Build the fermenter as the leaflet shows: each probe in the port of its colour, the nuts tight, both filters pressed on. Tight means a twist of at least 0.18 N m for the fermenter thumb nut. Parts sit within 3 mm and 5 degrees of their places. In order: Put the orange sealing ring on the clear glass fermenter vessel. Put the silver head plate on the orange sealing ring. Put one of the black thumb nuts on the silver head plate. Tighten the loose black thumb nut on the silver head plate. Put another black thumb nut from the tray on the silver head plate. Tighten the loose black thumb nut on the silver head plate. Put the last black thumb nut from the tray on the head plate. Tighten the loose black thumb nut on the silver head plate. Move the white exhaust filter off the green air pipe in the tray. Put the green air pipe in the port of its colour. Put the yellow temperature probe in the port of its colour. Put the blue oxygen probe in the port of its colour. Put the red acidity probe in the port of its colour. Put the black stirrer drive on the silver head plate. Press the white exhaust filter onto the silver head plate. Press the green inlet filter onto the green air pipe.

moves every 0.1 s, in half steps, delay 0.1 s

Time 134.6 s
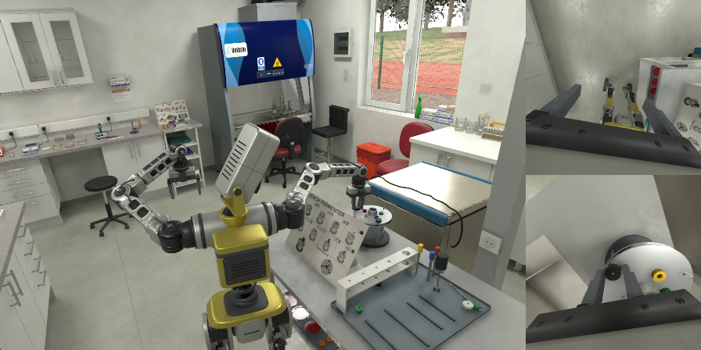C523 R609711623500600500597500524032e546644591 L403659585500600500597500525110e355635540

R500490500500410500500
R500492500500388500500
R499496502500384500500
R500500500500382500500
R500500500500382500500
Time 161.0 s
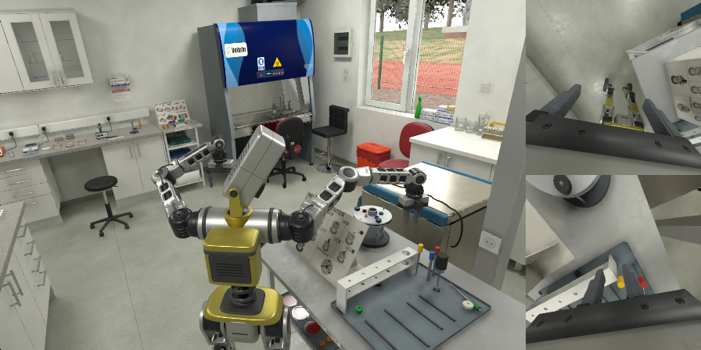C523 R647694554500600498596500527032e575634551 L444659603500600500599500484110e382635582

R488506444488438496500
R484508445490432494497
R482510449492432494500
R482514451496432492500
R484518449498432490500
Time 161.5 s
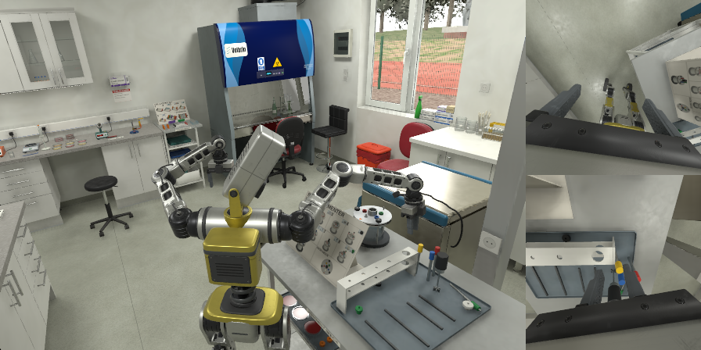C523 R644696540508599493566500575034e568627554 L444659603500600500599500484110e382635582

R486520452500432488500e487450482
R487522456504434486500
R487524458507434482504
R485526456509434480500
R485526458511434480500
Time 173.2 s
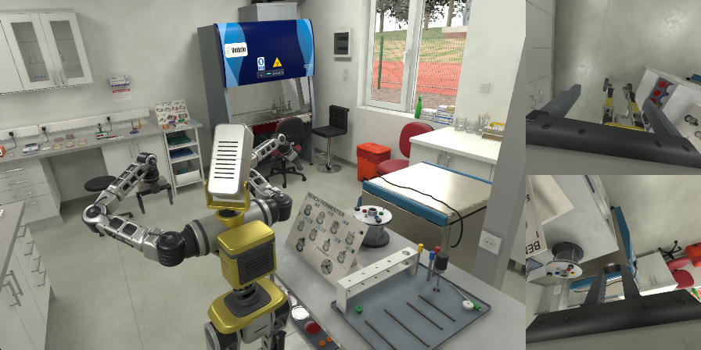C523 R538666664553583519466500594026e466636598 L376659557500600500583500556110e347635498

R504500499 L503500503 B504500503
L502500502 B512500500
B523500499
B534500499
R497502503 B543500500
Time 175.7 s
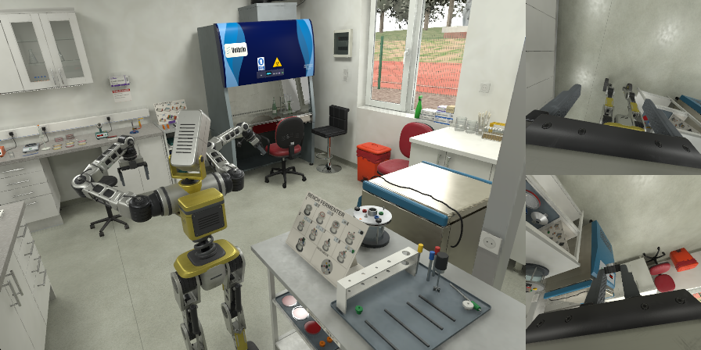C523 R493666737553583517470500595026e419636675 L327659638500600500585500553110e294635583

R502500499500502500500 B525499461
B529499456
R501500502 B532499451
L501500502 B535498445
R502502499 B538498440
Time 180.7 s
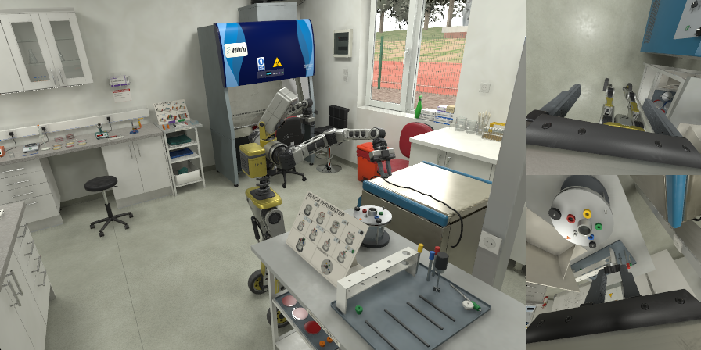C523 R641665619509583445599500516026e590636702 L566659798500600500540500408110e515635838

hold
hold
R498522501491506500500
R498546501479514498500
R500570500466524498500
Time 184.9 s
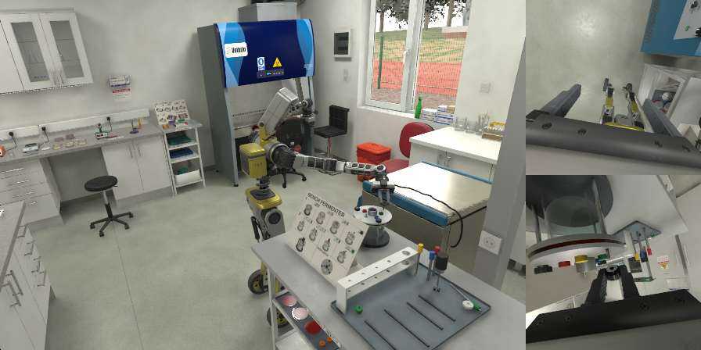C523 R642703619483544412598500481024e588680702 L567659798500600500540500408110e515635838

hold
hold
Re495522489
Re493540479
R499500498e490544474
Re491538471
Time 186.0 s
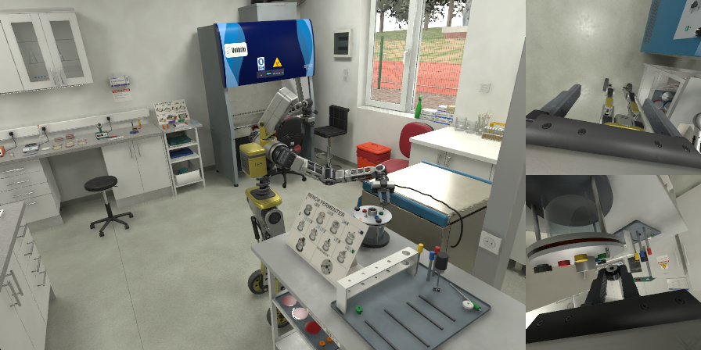C523 R641703619483543411598500481024e584695690 L567659798500600500540500408110e515635838

R446486517476498504500e448558521
R422486526466494507500
R416496529461494506500
R432514524469496505500e416568503
R456526515481498502500
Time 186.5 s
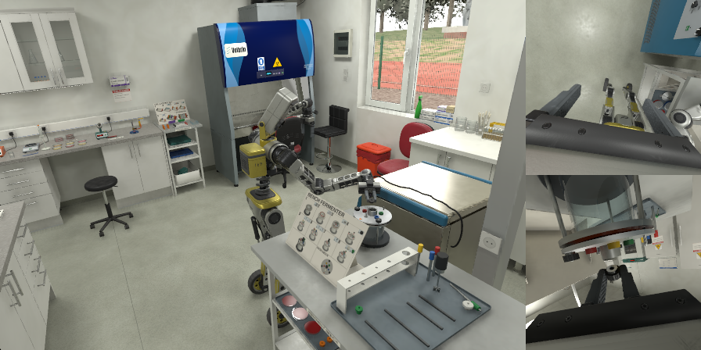C523 R624702625486518403599500486024e564713695 L567659798500600500540500408110e515635838

R480532505
R496528500
R502516499
R502508499
hold
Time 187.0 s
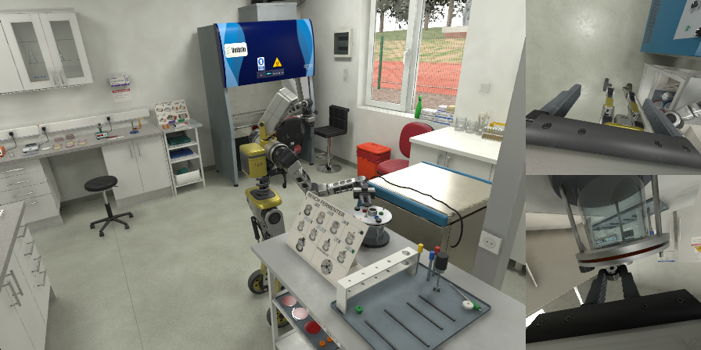C523 R622708625486514402599500486024e560716694 L567659798500600500540500408110e515635838

R500500500
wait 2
R500506500
R502512499
R502512499498500501500
R502508499
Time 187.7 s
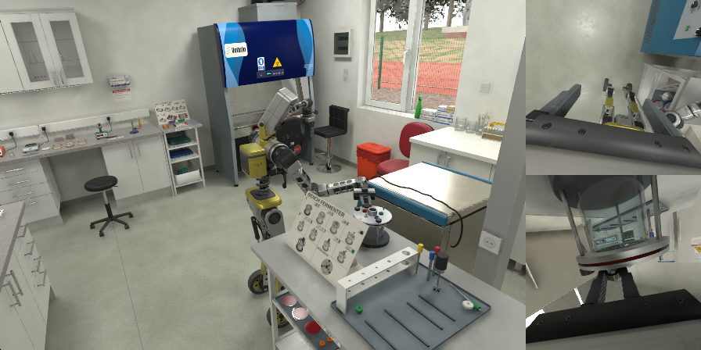C523 R622709625486514402599500486024e560716693 L567659798500600500540500408110e515635838

R502504499
R500504500
hold
hold
R500502500502500499515
R500502500502500499510
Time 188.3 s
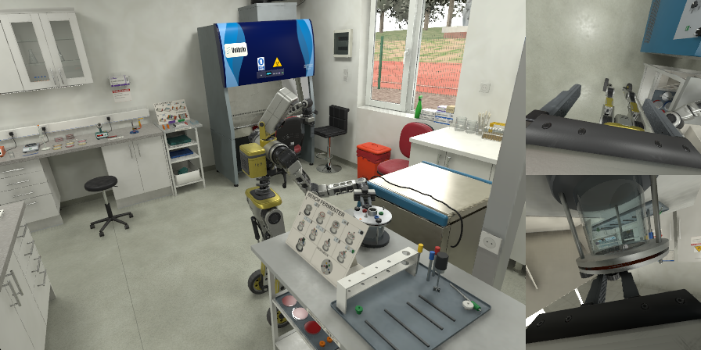C523 R622710625486513402599500486024e560717693 L567659798500600500540500408110e515635838

hold
hold
hold
hold
R499476507
R499450513503500501504
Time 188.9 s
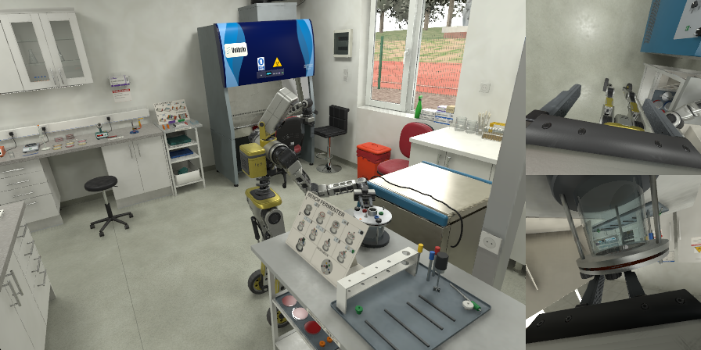C523 R622710625486514402599500486034e560716694 L567659798500600500540500408110e515635838

R501440513515496500500
R505446506531492497500
R504462500549488498500
R504478498558486498500
R501488497561486499500e549444522
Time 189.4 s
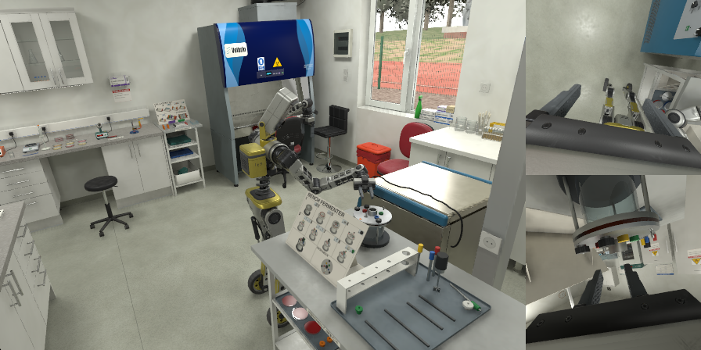C523 R623697627493540409600501493038e568707702 L567659798500600500540500408110e515635838

R502494499562486501500e554440509
R502498499563486503500
R503498501563486503500
R501498502561486503500e562414487
R499500503562486505504e561392490
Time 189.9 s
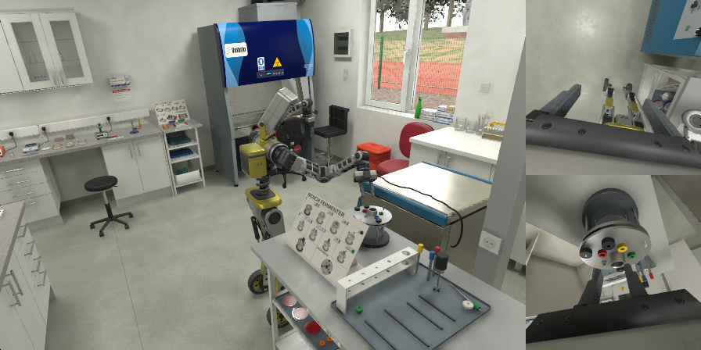C523 R623696627502583445600502507038e584688702 L567659798500600500540500408110e515635838

R499504503562486505500e557374485
R497504503560486506500e548374470
R497510503552486508497e535400460
R497514503540488506500e522432462
R498512501521494504500e511466475
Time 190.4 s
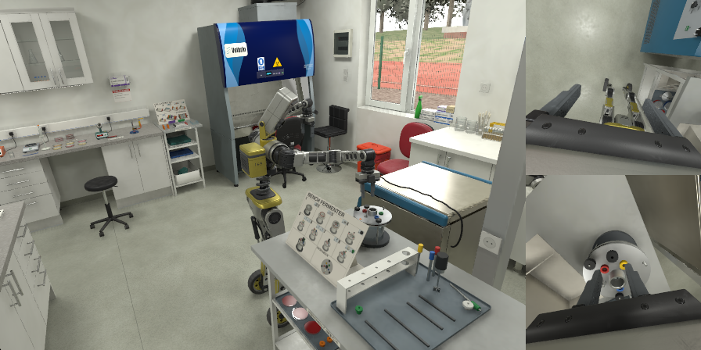C523 R623698628501600494598501521039e595661694 L567660798500600500540500408110e515635838

hold
hold
hold
R500500500
hold
hold
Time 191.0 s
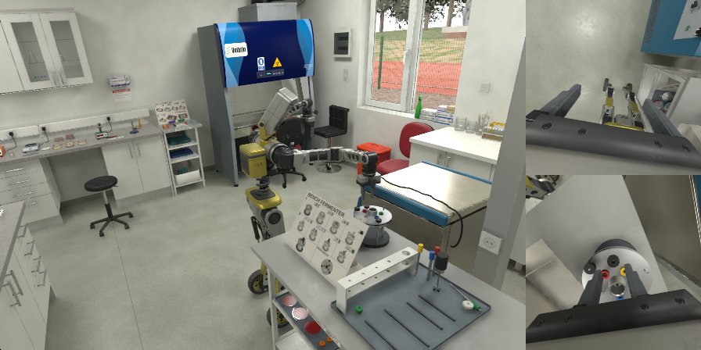C523 R622699628500600500597500522039e595659693 L567659798500600500540500408110e515635838

R499522498e499498503
R499544498e498498505
R499554498e498508505
R498550501
R498538501
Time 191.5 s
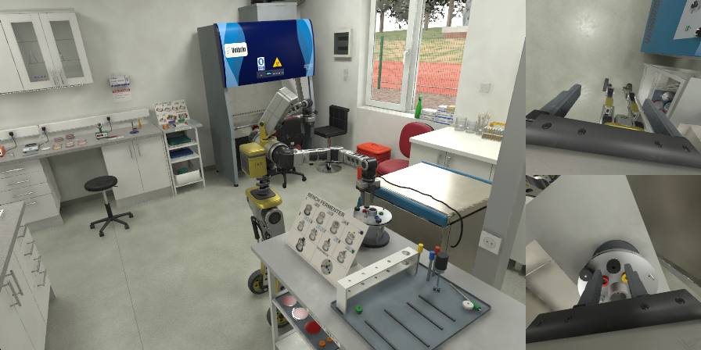C523 R622709628500600500597500522039e595661694 L567660798500600500540500408110e515635838

R500524500
R500512500
R500504500
hold
R500500500500500500461
hold
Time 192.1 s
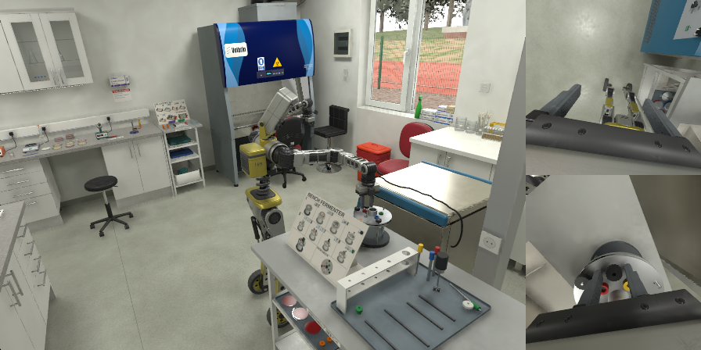C523 R622712628500600500597500522039e595662694 L567659798500600500540500408110e515635838

hold
hold
R500498500
R502486499
R502472499
R499454498
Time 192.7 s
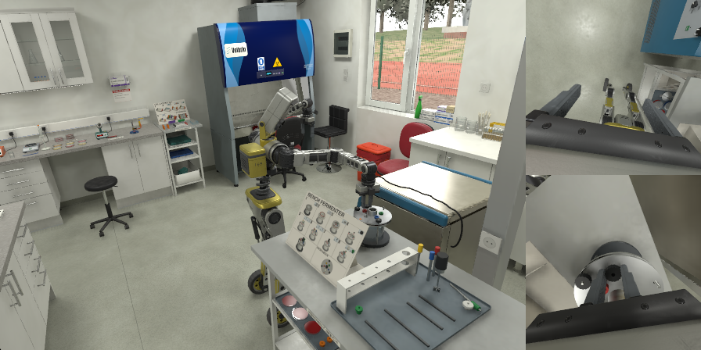C523 R622710628500600500597500522026e595661694 L567659798500600500540500408110e515635838

R499444498
R500460500
hold
R500500500
hold
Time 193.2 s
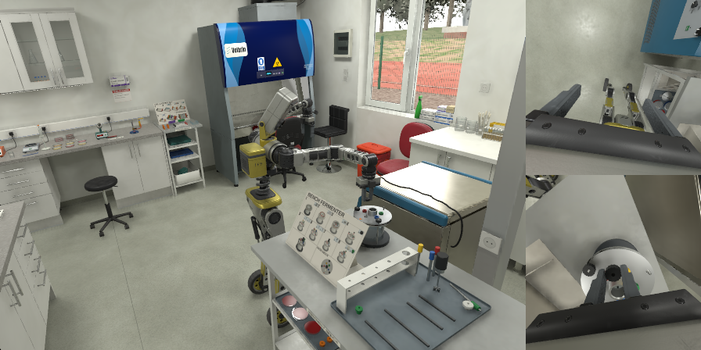C523 R622702628500600500597500522026e595657694 L567659798500600500540500408110e515635838

R502500499500496500500
R516496497500482500500
R532494492501466497500
R543494487501450497500
R545496484501438497500
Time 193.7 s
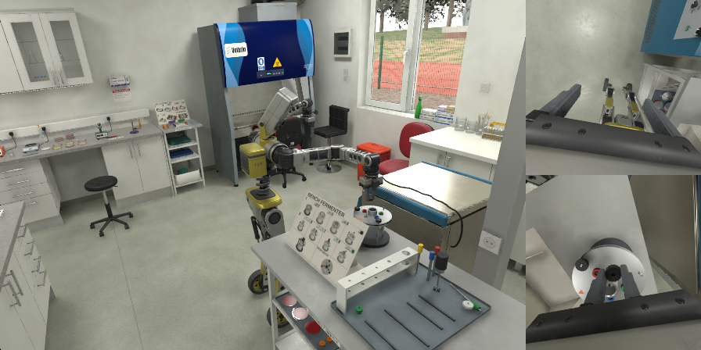C523 R628701626501600500590499544026e596656690 L567659798500600500540500408110e515635838

R544496485498434496500
R540498486498432496500
R536498488499432498500
R534500489498434501500
R531504491498436501500
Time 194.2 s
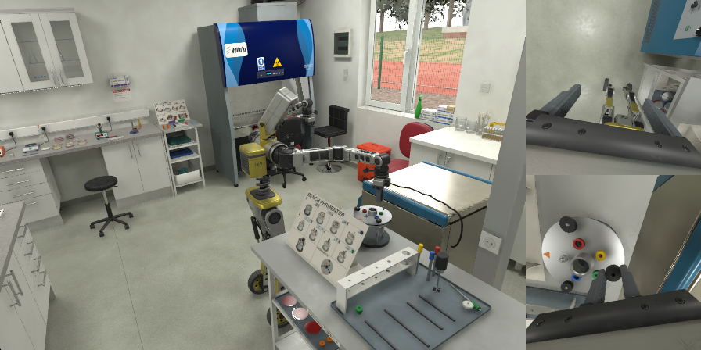C523 R638700622501600500548499588026e598654682 L567659798500600500540500408110e515635838

R525512493499440503500
R513526494499462503500
R503536497500484500500
R500528500500496500500
R503512501
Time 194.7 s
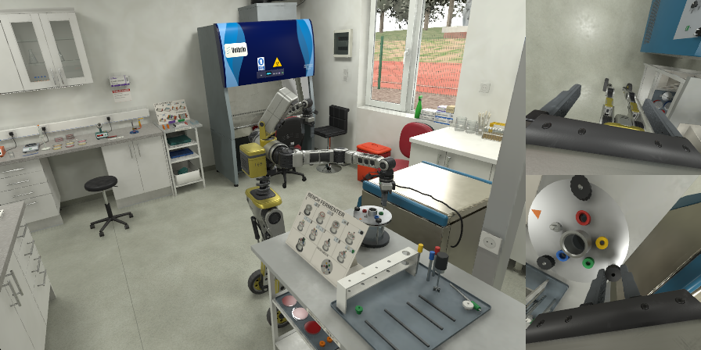C523 R641706621500600500519500598026e598657678 L567659798500600500540500408110e515635838

hold
hold
hold
R498510501
R499518503499500498500
R501518502
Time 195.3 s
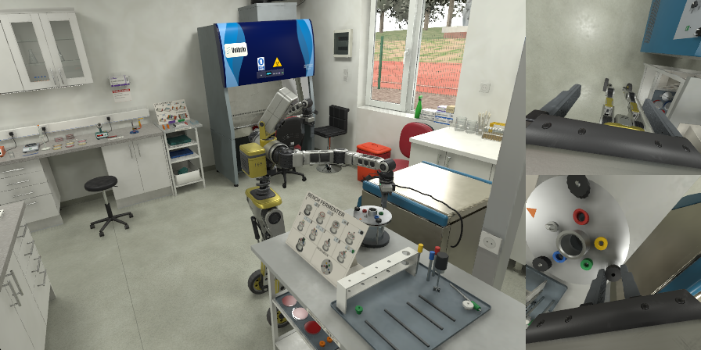C523 R642708621500600500519500598026e598658679 L567659798500600500540500408110e515635838

R501514502
hold
R500514500
hold
hold
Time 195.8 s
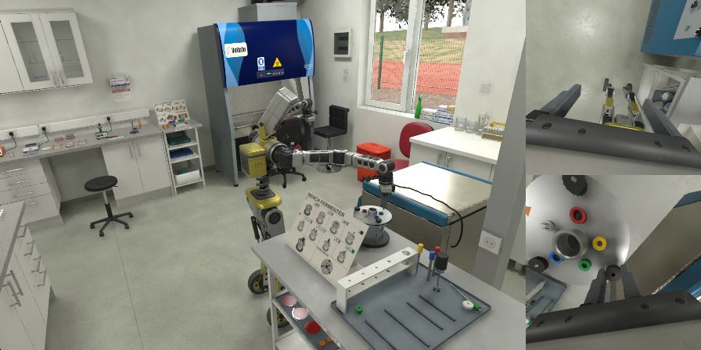C523 R642710622501600499519501598026e598659679 L567660798500600500540500408110e515635838

R498492501
R498482501
hold
R498492501
hold
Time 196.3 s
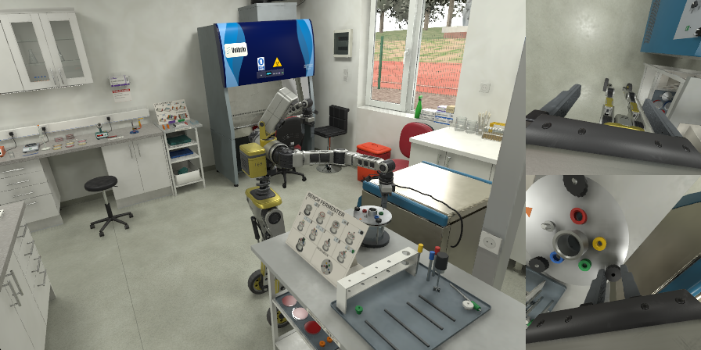C523 R642708622500600500519500598026e598658679 L567659798500600500540500408110e515635838

hold
hold
R502502499
R501502497501500502500
R501502497
R502500499500502500500
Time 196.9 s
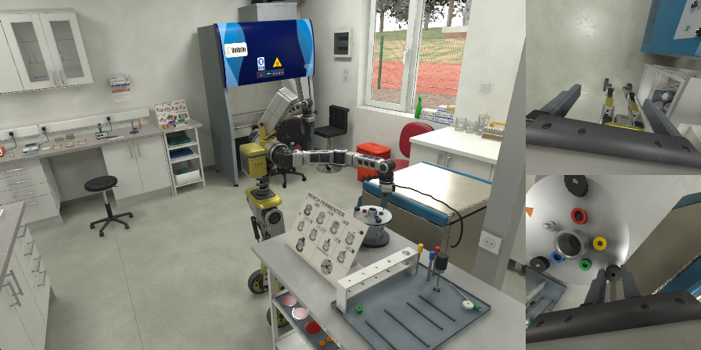C523 R642708621499600500519500598026e598658678 L567659798500600500540500408110e515635838

R501500502500514500500
R501500502500528500500
R500502500500536500500
R502502499500538500500
R500504500500538500500
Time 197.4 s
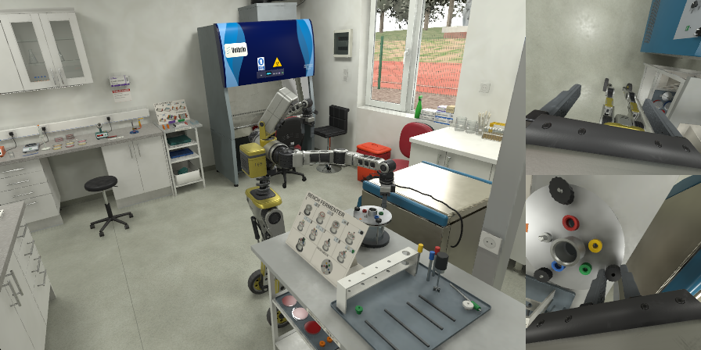C523 R642708621499600500543500591026e598658678 L567659798500600500540500408110e515635838

R500504500500538500500
R500502500500538500500
R500502500500538500500
R500502500500538500500
R500502500500536500500
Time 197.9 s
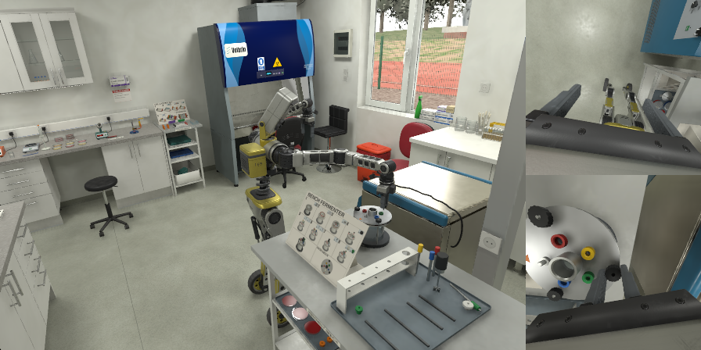C523 R642709621500600500571500570026e598658678 L567659798500600500540500408110e515635838

R500502500500536500500
R500502500500536500500
R500502500500522500500
R500500500
hold
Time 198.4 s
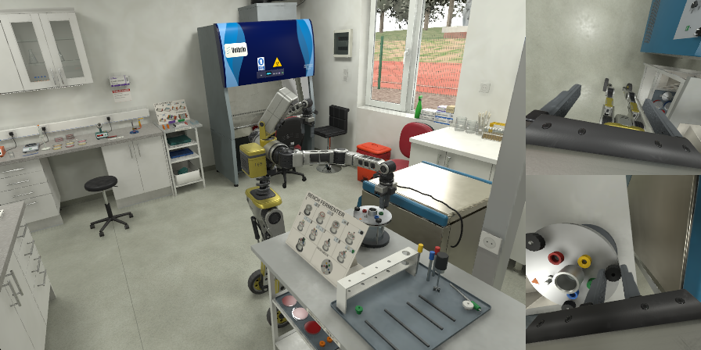C523 R642710621500600500586500552026e598658678 L567659798500600500540500408110e515635838

R500500500500500500500
hold
R500504500
R500508500
R500512500
R498512501
hold
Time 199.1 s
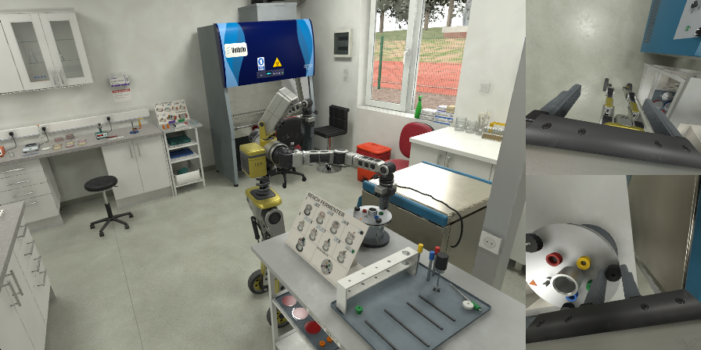C523 R642711621500600500586500552026e598659678 L567659798500600500540500408110e515635838

hold
R500506500500546500500
R500506500500590500500e498508501
R500508500500610500500
R500508500500610500500
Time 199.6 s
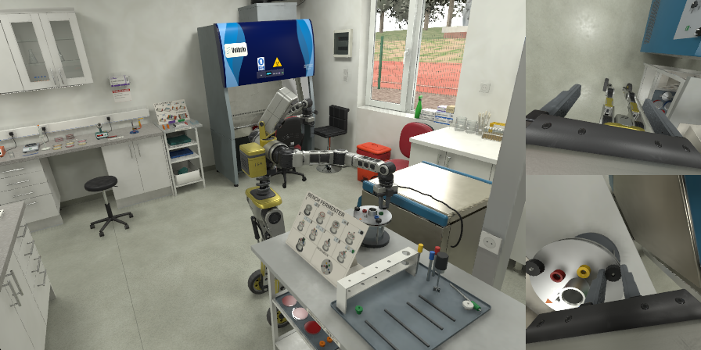C523 R642711621500600500600500503026e598659678 L567659798500600500540500408110e515635838

R500508500500612500500
R502508499500612500500
R502508499500612500500
R502508499500612500500
R502508499500612500500
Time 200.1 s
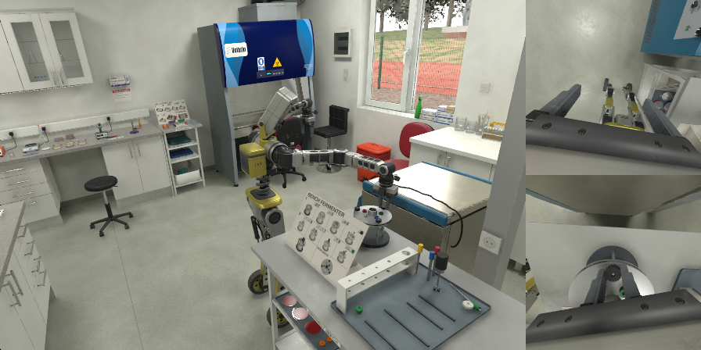C523 R642711622500600500556500417026e598658678 L566659798500600500540500408110e515635838

R503508501500612500500
R503508501500610500500
R502508499500610500500
R502508499500612500500
R502508499500606500500
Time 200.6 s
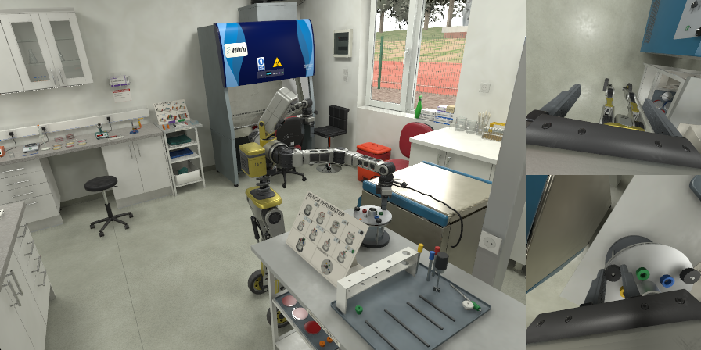C523 R642711622500600500460500408026e598657678 L567659798500600500540500408110e515635838

R502508499500568500500
hold
hold
hold
R502508499500500500514
R502508499500500500506
